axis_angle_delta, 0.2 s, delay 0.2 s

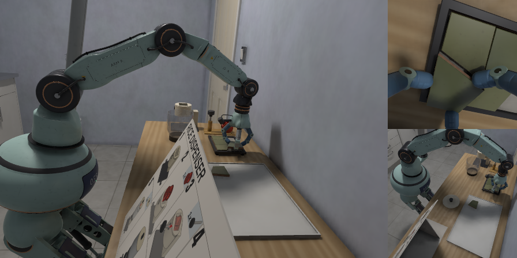R 583 161 31, -4 4 -100, 20 98 3, 52, tips 0 -33 136, 30 16 134, -30 16 135. Base. Camera 322 -802 419, 8 95 -32, 100 -6 7

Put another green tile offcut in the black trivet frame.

position: 0.1 -0.1 -0.9; rotation: -0.63 -0.27 -0.72 0.7; gripper: 3.7; thumb: 0.0 0.3 -0.1; index: -0.7 -0.2 -0.1; middle: 0.7 -0.3 -0.2
base: 0.0 0.0 0.0
